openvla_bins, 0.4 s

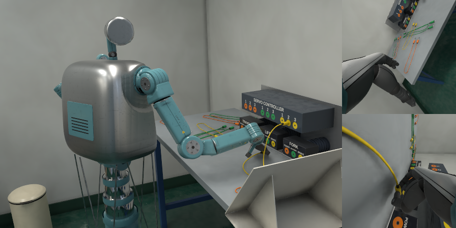R 446 180 1609, 72 59 37, -29 -24 93, 4, tips 18 33 106, 19 59 108, 7 44 66. L -284 -149 2093, 6 87 49, -100 8 -2, 96, tips 15 12 123, 21 -106 124, 4 -106 125. Base. Camera 653, -7 -96 -26

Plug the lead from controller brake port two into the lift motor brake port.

128 126 128 128 128 128 0 128 129 128 128 128 128 128 128 127 128 128 128 128 128 128 255 128 128 128 128 128 128 128 128 128 128 128 128
